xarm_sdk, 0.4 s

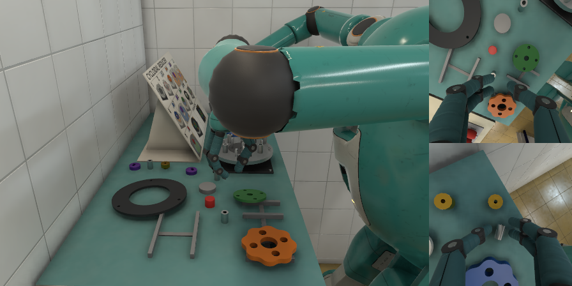R 334 -505 21, -27 -25 -93, -91 38 16, 27, tips 0 -23 146, 12 21 147, -12 21 146. L 382 93 120, 0 0 -100, -84 -54 0, 21, tips 0 20 146, 12 -18 147, -12 -19 147. Base. Camera 325 733 452, 13 -91 -39, -99 -14 0
right.set_servo_cartesian([333.8, -505.1, 21.5, 170.3, -19.2, -109.5])
right.set_gripper_position(185)
right.move_thumb(0.0, -23.3, 145.7)
right.move_index(11.5, 21.2, 146.6)
right.move_middle(-11.5, 21.2, 146.4)
left.set_servo_cartesian([382.0, 93.3, 120.4, -180.0, -0.1, -57.0])
left.set_gripper_position(141)
left.move_thumb(0.0, 19.6, 145.7)
left.move_index(11.5, -18.3, 146.7)
left.move_middle(-11.5, -18.6, 146.6)
base.move(0.0, 0.0, 0.0)

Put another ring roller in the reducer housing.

right.set_servo_cartesian([339.1, -500.4, 18.1, 161.0, -35.0, -105.3])
right.set_gripper_position(235)
right.move_thumb(0.0, -30.7, 147.0)
right.move_index(11.5, 21.3, 146.5)
right.move_middle(-11.5, 21.4, 146.5)
left.set_servo_cartesian([382.8, 92.7, 120.3, -180.0, -0.1, -57.0])
left.move_thumb(0.0, 19.5, 145.7)
left.move_index(11.5, -18.4, 146.7)
left.move_middle(-11.5, -18.8, 146.6)
base.move(0.1, 0.0, 0.0)
